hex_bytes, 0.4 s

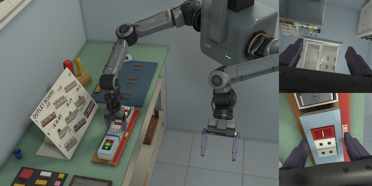R -211 1341 1423, -1 100 0, 96 1 -28, 79. L 204 983 879, -22 50 -84, 97 0 -26, 94. Base. Camera 1403, -4 62 78, 100 7 0

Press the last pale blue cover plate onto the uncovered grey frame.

8B680567B805803847184800800800800800800000800800800
